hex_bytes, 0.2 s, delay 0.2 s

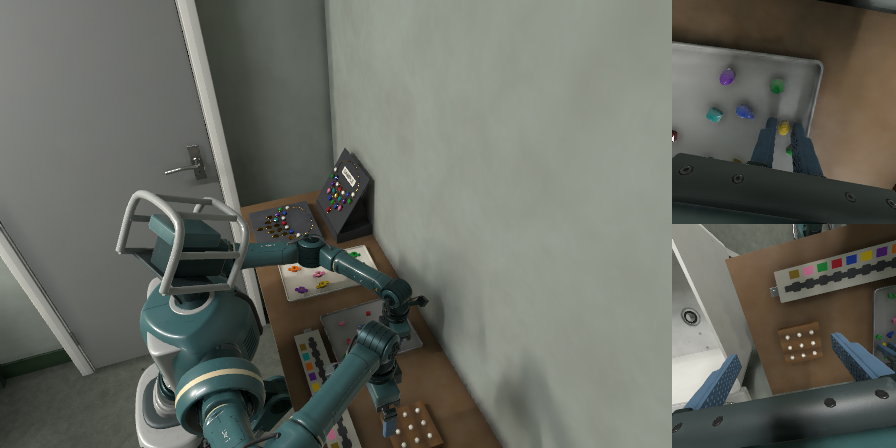R 43 888 504, 0 100 0, -31 0 95, 110. L 118 1104 815, 1 100 0, 22 -1 -98, 19. Base. Camera 1124, -3 63 78, 100 5 0

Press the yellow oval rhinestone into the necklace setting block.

8008008008008008000007FF800808800800800FFF800800800
